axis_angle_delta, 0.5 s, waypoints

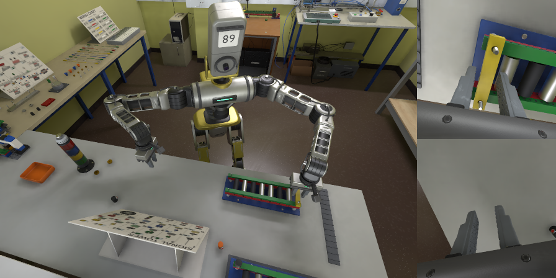R 280 -380 927, 1 0 -100, 91 -41 0, 24. L 530 236 857, 1 0 -100, -41 -91 0, 30. Base. Camera 848 -193 1665, -66 9 -74, 18 98 -4

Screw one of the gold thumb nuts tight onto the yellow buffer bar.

right position: -1.9 -6.6 -1.6; gripper: 3.9
left position: -4.5 1.3 3.6; rotation: -0.09 -0.14 -0.99 0.5
base: 0.0 0.0 0.0
